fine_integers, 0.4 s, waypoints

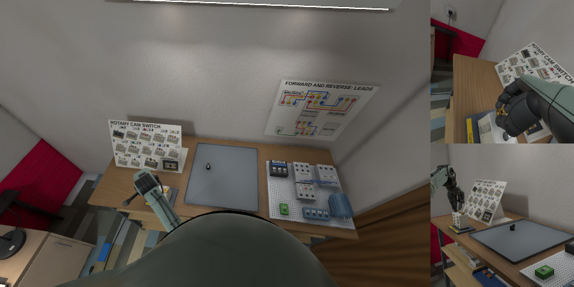R 391 428 108, 0 0 -100, 66 75 0, 12, tips 17 42 147, 32 71 148, 7 75 149, -13 51 67. Base. Camera 103 16 952, 60 13 -79, 21 -98 0
39146,42797,10798,11101,29381,7,1206,1698,4159,14691,3160,7067,14849,670,7483,14916,-1337,5132,6736,0,0,0

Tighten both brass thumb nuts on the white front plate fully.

39263,42730,10889,11625,29180,18,0,2902,7657,13092,2829,5652,14279,729,5509,14045,-1332,5050,6783,-2,-6,0
